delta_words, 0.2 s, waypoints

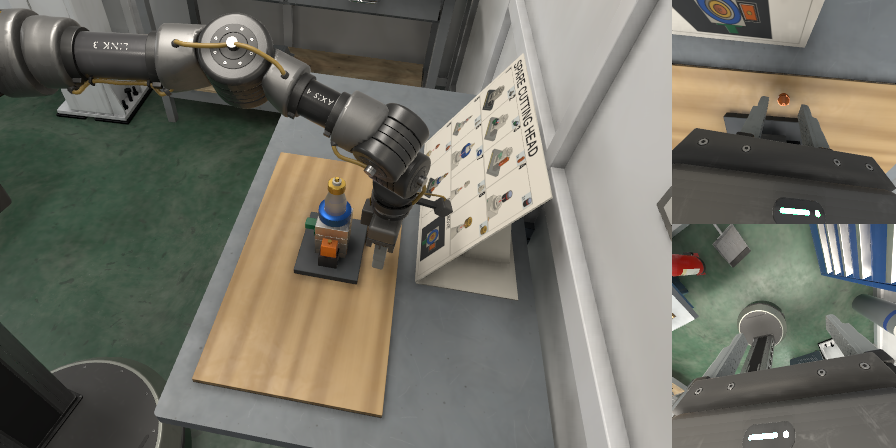R -354 412 -127, 0 100 0, -35 0 -94, 110. L 116 667 521, 0 100 0, -31 0 -95, 42. Camera 719, 3 75 66, 100 -5 0

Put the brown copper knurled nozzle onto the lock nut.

R right 0 L up 1 tipaway 0
